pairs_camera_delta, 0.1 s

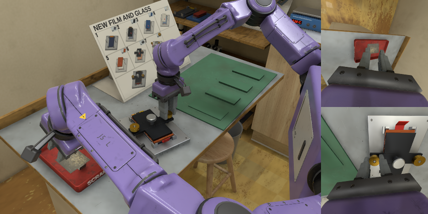R 24 18 979, 0 81 59, -73 41 -55, 28. L -238 101 697, -37 50 78, -65 -74 16, 26. Base. Camera 654, 0 -80 -59

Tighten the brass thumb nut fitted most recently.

R: position x=+0 y=+0 z=+0 rotation rx=+0.1 ry=+26.7 rz=+19.4 grip=-11 | L: position x=+0 y=+1 z=+0 | base forward=+0 left=+0 turn_left=+0.0
